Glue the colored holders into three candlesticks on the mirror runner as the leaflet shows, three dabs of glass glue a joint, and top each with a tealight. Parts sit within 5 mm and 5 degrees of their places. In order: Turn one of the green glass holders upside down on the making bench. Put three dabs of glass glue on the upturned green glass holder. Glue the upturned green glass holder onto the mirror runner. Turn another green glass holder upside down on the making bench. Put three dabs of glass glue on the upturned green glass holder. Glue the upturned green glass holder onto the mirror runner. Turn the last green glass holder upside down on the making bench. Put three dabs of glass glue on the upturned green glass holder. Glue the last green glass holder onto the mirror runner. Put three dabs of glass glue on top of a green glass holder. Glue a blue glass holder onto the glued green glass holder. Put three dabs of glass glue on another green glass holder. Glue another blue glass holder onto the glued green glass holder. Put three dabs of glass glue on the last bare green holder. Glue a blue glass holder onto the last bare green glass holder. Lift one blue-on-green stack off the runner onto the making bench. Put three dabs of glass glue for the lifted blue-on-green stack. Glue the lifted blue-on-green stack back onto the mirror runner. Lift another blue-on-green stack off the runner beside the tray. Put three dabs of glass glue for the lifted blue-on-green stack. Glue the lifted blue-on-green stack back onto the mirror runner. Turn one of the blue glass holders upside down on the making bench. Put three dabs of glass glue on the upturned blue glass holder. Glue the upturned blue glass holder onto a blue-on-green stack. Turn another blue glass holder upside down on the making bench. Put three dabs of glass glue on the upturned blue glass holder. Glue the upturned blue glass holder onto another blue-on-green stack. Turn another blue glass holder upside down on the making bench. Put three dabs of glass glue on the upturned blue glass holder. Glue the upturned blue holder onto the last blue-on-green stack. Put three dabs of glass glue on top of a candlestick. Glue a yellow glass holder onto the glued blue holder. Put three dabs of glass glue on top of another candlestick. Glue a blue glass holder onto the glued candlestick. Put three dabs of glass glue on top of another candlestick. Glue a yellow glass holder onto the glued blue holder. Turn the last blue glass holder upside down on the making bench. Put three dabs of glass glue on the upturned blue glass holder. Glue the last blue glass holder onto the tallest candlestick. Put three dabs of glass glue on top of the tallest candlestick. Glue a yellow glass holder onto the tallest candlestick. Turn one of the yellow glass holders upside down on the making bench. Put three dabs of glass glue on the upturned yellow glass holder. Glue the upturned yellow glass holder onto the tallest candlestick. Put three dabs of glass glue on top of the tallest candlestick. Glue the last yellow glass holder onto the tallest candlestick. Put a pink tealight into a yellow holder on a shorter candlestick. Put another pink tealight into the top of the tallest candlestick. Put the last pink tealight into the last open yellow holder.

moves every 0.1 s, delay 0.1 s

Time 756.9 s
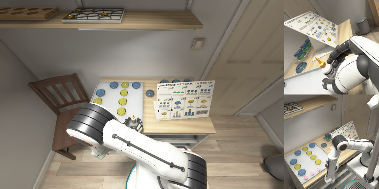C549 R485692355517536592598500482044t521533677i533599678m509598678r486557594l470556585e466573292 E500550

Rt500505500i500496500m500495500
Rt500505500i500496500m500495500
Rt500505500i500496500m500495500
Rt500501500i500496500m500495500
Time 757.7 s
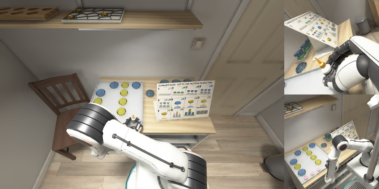C549 R485692355517536592598500482030t522539677i533590678m509591678r486557594l470556585e466573292 E500550

Rt500508498i500499499m500496499r500500496l500500497
Rl501500496
Ri500497499r500500496l501501496
Rr500500496l501501496
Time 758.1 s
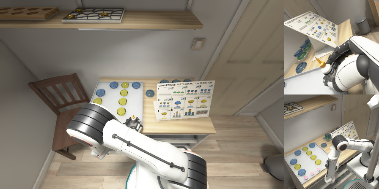C549 R485692355517536592598500482028t522541677i534590678m509591678r486557591l470556582e466573292 E500550

Rr500500496
Rr500501496l500501497
R502498500
R502494499
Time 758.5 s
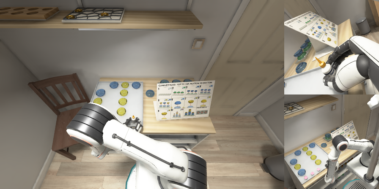C549 R485692355517536592598500482028t522541677i534590678m509591678r486557586l470557578e466573292 E500550

R501488498r499502498l500500499
R501481498
R501476498
R502474499501501502500
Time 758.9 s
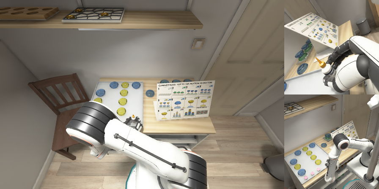C549 R486687354516536592598500483028t521541677i534590678m509591678r486559584l469557576e469569291 E500550

R502477502504503504500
R502482506506506506500
R503488510508508508500
R504493512509509509500
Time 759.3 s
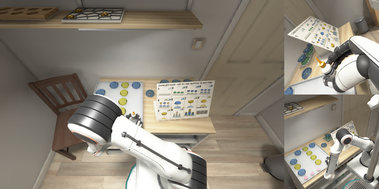C549 R486677355518533593597506478028t521541677i534590678m509591678r486559584l469557576e474561291 E500550

R504496513510509510500
R504496513510509511500
R504496513510509511500
R504496513510510511500t501506499i499497499
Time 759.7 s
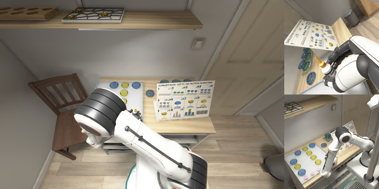C549 R488674361527523593591525467028t521541677i534590678m509591678r486559583l469557576e476561295 E500550

R504496514510510511500
R506495514510510510500
R507495514510509510500
R506496515510509510500
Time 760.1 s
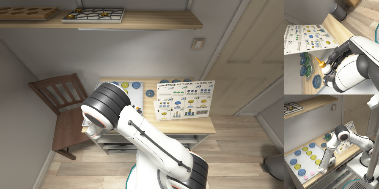C549 R490672367539514591580544459028t521541677i533590678m509590678r486559584l469557576e478561300 E500550

R506496515511510510500
R507496515511510510500
R508496515510509510500
R508496516511509510500
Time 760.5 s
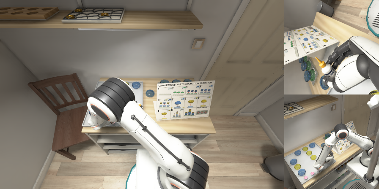C549 R493670374551506586566562457028t522541677i533590678m509590678r486559583l469557576e481561305 E500550

R507496518511510509500
R507496519511510509500
R508496519511509509500
R508496519511509509500
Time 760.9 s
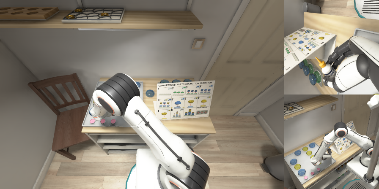C549 R497668381563500577549578460028t522541677i533590678m509590678r486559583l469557576e485561311 E500550

R508496520511509509500
R508496521511509509500
R509496523512509509500
R509496524512508509500
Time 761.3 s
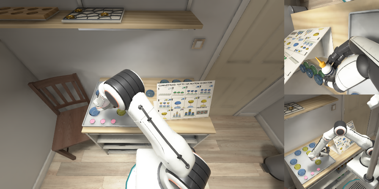C549 R501667390574496567532589469028t522541677i533590678m509590678r486559583l469557576e488562316 E500550

R511497525512508509500
R512497526512508508500
R515496529513508508500
R517496531513508508500
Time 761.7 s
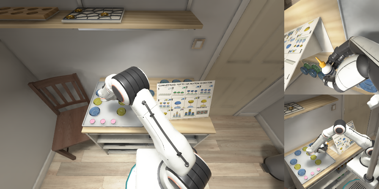C549 R505665401584495555517597483028t522541677i533590678m509590678r486559583l469557576e492564321 E500550

R518496533513508508500
R519495533514507508500
R521493533514506508500
R524493534514506508500
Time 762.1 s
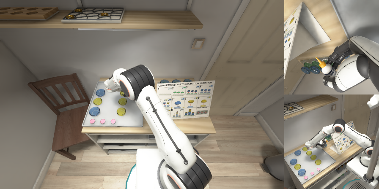C549 R513664414591495542504600502028t522541677i533590678m509591678r486559583l469557576e497566327 E500550

R527493534514506507500
R530493535515506507500
R533492535515506507500
R537490535515506507500
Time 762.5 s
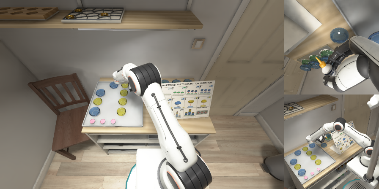C549 R525662429595498530495597523028t522541677i533590678m509590678r486559583l469557576e504568333 E500550

R540490533514505506500
R544490533515505506500
R546492528515505505500
R548493524514505505500
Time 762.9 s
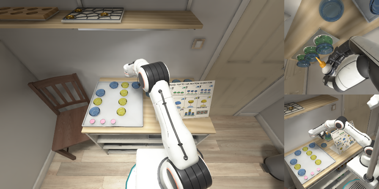C549 R542658444598501519490588546028t522541677i533590678m509590678r486559583l469557576e513570339 E500550

R550495520514504505500
R552495517514505505500
R552496513514505506500
R553497510513505506500
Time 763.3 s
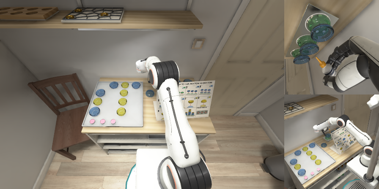C549 R564656453599506510489576564028t522541677i533590678m509590678r486559583l469557576e523571342 E500550

R555498506513505506500
R556498502513506506500
R556499498513506507500
R554500495512506507500
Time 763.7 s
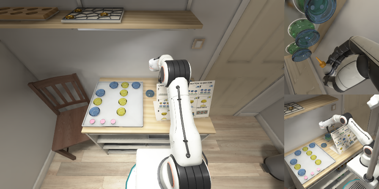C549 R588656456599514502490560579028t522541677i533590678m509590678r486559583l469557576e534570343 E500550

R554501492512506507500
R553503489512507507500
R551505486511507507500
R543505486509505506500
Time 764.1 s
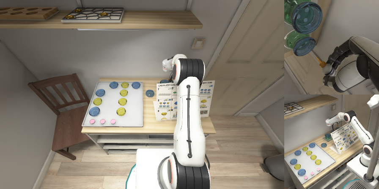C549 R611657453597525494494544590028t522541677i533590678m509590678r486559583l469557576e545567341 E500550

R532508488507504505500
R520511492505503503500
R509515495
R502516497501500500500
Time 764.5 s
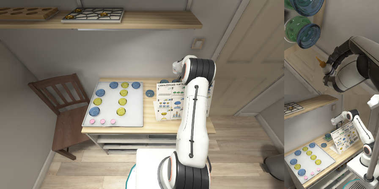C549 R625662448594533491498533594028t522541677i533590678m509590678r486559583l469557576e552567340 E500550

R500516498
R499515498
R498512498
R497509498
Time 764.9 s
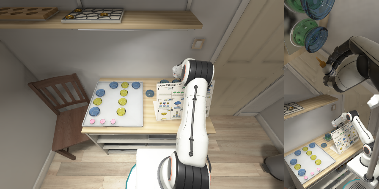C549 R626669447594533491498532595028t522541677i533590678m509590678r486559583l469557576e553570342 E500550

R498506498
R498502498m500496499
hold
R499499499
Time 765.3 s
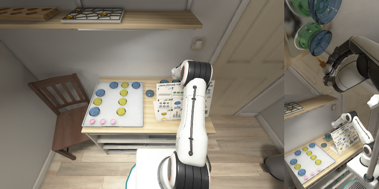C549 R625672447594533491498532595028t522541677i533590678m509590678r486559583l469557576e553572343 E500550

hold
hold
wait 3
R499498498
hold
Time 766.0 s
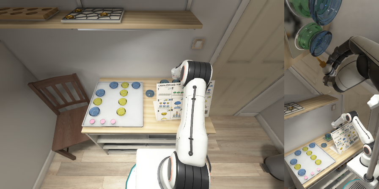C549 R625673447594533491497532595028t522541677i533590678m509590678r486559583l469557576e553572343 E500550

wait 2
Rt500507498i499496499m499496498
Rt500511498i499494499m499494498l501501499
Rt501513497i499493498m499493497r500501498l500501498
Rr500501497l500501497
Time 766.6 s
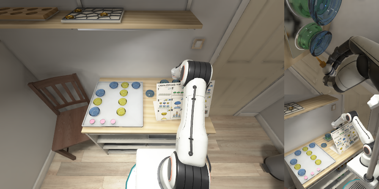C549 R624672447594533491497532595027t522541677i533589678m509590677r486559583l469558576e553571343 E500550

Rt501513497r500501497
hold
hold
R499500499
R498501499
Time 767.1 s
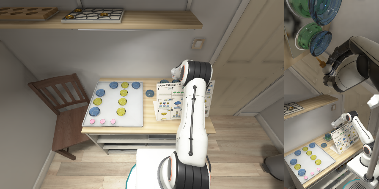C549 R625672447594533491497532595027t522541677i533589678m508589677r486560580l469559573e553571343 E500550

R498501499
R498501499
R499500499
hold
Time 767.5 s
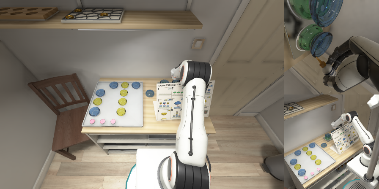C549 R624673447594533491498532595027t522541677i533589678m508589677r486560580l469559573e553572343 E500550

hold
Rt500514497m500494498r500501499l500501499
hold
hold
R501496499t500511497i500495499m500494498
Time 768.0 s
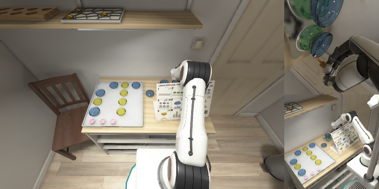C549 R624673447594533491498532595027t522541677i533589678m509589677r486561579l468560572e553572343 E500550

R501494500t500510497i500496499m500495498
R500492501t500508498i500497499
R499493504m500496498
R495496508t499507499m500496499l501499501
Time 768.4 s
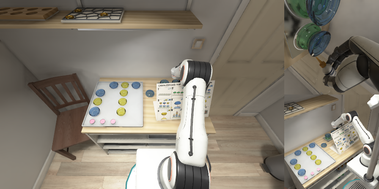C549 R624671448594533491497532595027t522541677i534589678m509590677r486561579l468560572e553571343 E500550

R492500511r500500501
R490501513r500499502
R489501514m500496499l501500501
R489501514t500507499i499498500l501499502
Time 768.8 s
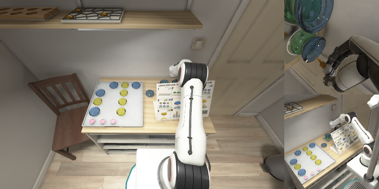C549 R621671453594533491498533595028t521540677i534589678m509590678r486560581l469559573e551574345 E500550

R489500513r499500501
R489500513
R489500513
R492500510
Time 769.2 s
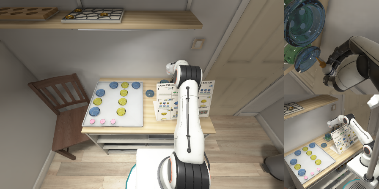C549 R616672459594533491498533595028t521541677i533589678m509590678r485560582l469558575e549580348 E500550

R494500507501500500500
Rt501506498i500497499r500499501l501500501
hold
R500498499
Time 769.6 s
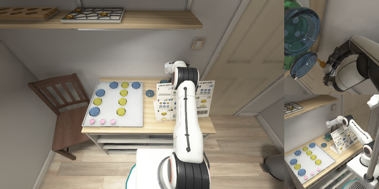C549 R614672462594533491498532595028t522540677i533589678m509590678r485560583l469558575e548583349 E500550

hold
Rt500508498i499497499
Rt500512497i499495498m499494497l500500499
Rt500514497i499494498m499493497r500501498l500501498
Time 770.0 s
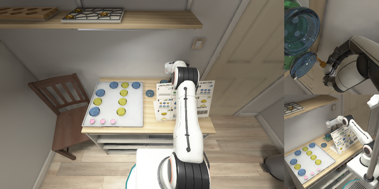C549 R614672462594533491498532595027t522541677i533589678m509590678r485559583l469558576e548583349 E500550

Rr500501497
Rl500501498
Rr500501498
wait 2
R499501498
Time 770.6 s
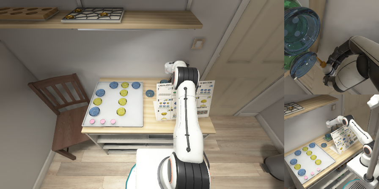C549 R614672462594533491498532595027t522541677i533589677m509589677r486561580l469559573e548583349 E500550

R499503497
R498503497
R499502498
hold
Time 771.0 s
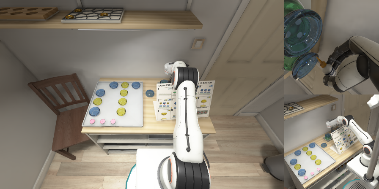C549 R613673461594533491498532595027t522541677i533589677m509589677r486561580l469559573e547583349 E500550

hold
hold
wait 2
R500496499t500511497i500495499m500494498r500501499
R502494499t500510498i500496499m500495498
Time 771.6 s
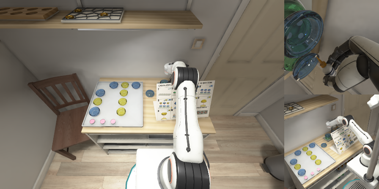C549 R613674461594533491498532595027t522541677i533589677m509589677r486561580l469559573e547583349 E500550

R505493500t500508498i500497499
R508493502m500496498
R512495504t500507499
R515499505i499497500m500496499r500499501
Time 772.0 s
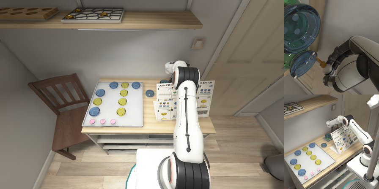C549 R615671462594533491498532595027t522541677i534589677m509590677r486561580l469559573e548583349 E500550

R518502505l501500501
R516502505500500501500t500507498m500497499r500499502
R513501504l501499502
R509501502i500497499
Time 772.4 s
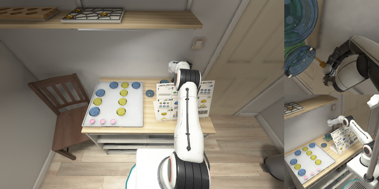C549 R622672465594534490498532595028t522540677i533589678m509590678r486560581l469559573e551587350 E500550

Rt500506499r500500501
hold
hold
hold
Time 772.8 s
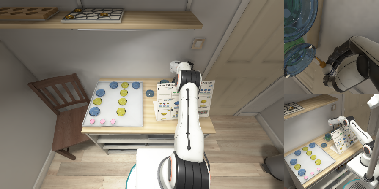C549 R624673465593534490498532595028t521540677i534589678m509590678r486560582l469558575e553588351 E500550

Rt500508498m500496499r500499501l501500501
Rt500512497i499495498m499494498r499500500l501500500
Rt501514496i499494498m499493497r499500498l500501499
Rr500501497l500501498
